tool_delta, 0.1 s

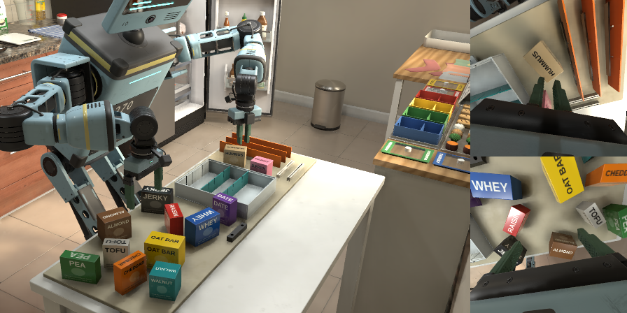R -208 710 1225, 0 100 0, -47 0 -88, 110. L 67 756 1727, 1 100 -1, 88 0 48, 19. Base. Camera 876, 2 43 90, 100 -5 0

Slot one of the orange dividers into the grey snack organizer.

R500500500500500500500 L534548510500501468500
